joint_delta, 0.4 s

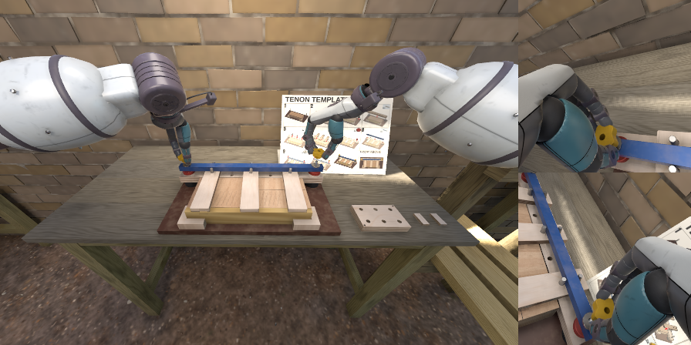R joints 118 47 -66 105 85 -72 6, 760 -98 155, 0 0 -100, 63 78 0, 26, tips 22 33 153, 30 79 154, 6 79 154. L joints 132 63 -85 121 61 -103 95, 701 324 136, 0 0 -100, -74 -67 0, 24, tips 22 -35 153, 30 -79 154, 6 -79 155. Torso joints 282. Camera 263 14 425, 79 12 -60, 15 -99 0

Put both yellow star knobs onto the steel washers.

R492501498503493506500485t500511498i500494499m500494497 L500500500500500500500485t501485496i499509497m500505499
